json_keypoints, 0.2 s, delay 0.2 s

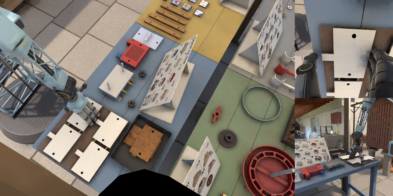R 608 2 27, 2 0 -100, 100 -8 2, 152, tips 0 -93 176, 30 91 178, 0 90 178, -30 90 178. Base. Camera 1105 -264 1222, -16 38 -91, 89 45 3
{"arm": {"points": [605.8, 2.1, 146.9, 522.5, 9.3, 25.1, 694.2, -5.0, 28.8], "thumb": [0.0, -92.6, 175.7], "index": [30.3, 90.8, 178.2], "middle": [0.0, 90.3, 178.0], "ring": [-30.3, 90.2, 177.9]}, "base": [0.0, 0.0, 0.000]}

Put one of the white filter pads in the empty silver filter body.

{"arm": {"points": [605.1, 1.5, 147.8, 534.3, 7.5, 26.2, 681.4, -4.7, 29.4], "thumb": [0.0, -78.4, 176.1], "index": [30.3, 77.3, 178.6], "middle": [0.0, 76.9, 178.3], "ring": [-30.3, 76.3, 178.2]}, "base": [0.1, 0.0, 0.000]}
